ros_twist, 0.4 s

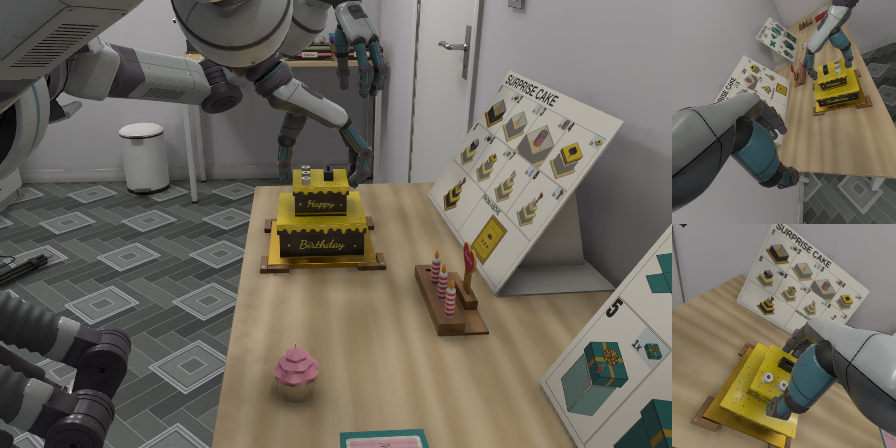R 601 -64 911, 0 2 -100, 100 -10 0, 93, tips 22 1 153, 30 114 155, 6 114 154. L 716 240 1004, 0 0 -100, -37 93 0, 68, tips 22 -14 153, 30 -102 155, 6 -102 154. Base. Camera 487 -1012 1239, 14 91 -40, 99 -15 0

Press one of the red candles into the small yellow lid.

right_twist: {linear: {x: 0.000, y: 0.000, z: 0.000}, angular: {x: 0.00, y: 0.00, z: 0.00}}
right_gripper: {position: 0.115}
right_thumb: {thumb_x: 0.000, thumb_y: -0.021, thumb_z: 0.000}
right_index: {index_x: 0.000, index_y: 0.018, index_z: 0.001}
right_middle: {middle_x: 0.000, middle_y: 0.024, middle_z: 0.001}
left_twist: {linear: {x: 0.000, y: 0.000, z: 0.000}, angular: {x: 0.00, y: 0.00, z: 0.00}}
left_gripper: {position: 0.068}
left_thumb: {thumb_x: 0.000, thumb_y: 0.000, thumb_z: 0.000}
left_index: {index_x: 0.000, index_y: 0.000, index_z: 0.000}
left_middle: {middle_x: 0.000, middle_y: 0.000, middle_z: 0.000}
cmd_vel: {linear: {x: 0.000, y: 0.000}, angular: {z: 0.000}}
